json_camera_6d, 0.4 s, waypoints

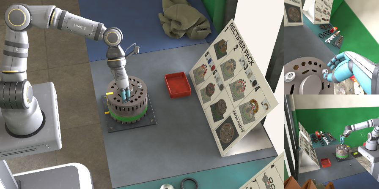R -62 4 1483, 3 65 76, 17 75 -64, 21, tips 13 22 105, 20 56 105, 5 56 105. Base. Camera 1279, -2 -65 -76
{"arm": {"position": [-0.062, 0.004, 1.483], "rotation": [0.984, -0.150, 0.093, 0.175, 0.748, -0.641], "gripper": 0.021, "thumb": [0.013, 0.022, 0.105], "index": [0.020, 0.056, 0.105], "middle": [0.005, 0.056, 0.105]}, "base": [0.000, 0.000, 0.000]}

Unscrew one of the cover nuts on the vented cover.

{"arm": {"position": [-0.061, 0.005, 1.487], "rotation": [0.839, 0.406, -0.363, -0.544, 0.648, -0.533], "gripper": 0.021, "thumb": [0.013, 0.022, 0.105], "index": [0.020, 0.056, 0.105], "middle": [0.005, 0.056, 0.105]}, "base": [0.000, 0.000, 0.000]}
